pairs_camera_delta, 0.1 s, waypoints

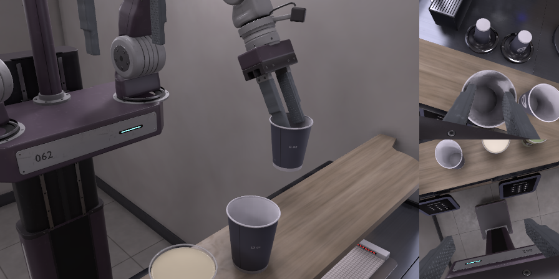R -131 -157 616, 0 91 42, -73 28 -62, 110. L 150 -36 720, 35 93 8, -66 31 -68, 43. Camera 487, 0 -91 -42

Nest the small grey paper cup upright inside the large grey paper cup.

R: position x=+0 y=-1 z=+1 rotation rx=+0.0 ry=+0.0 rz=-0.1 | L: position x=-20 y=+9 z=-31 rotation rx=-0.1 ry=+0.0 rz=+0.0 grip=+2
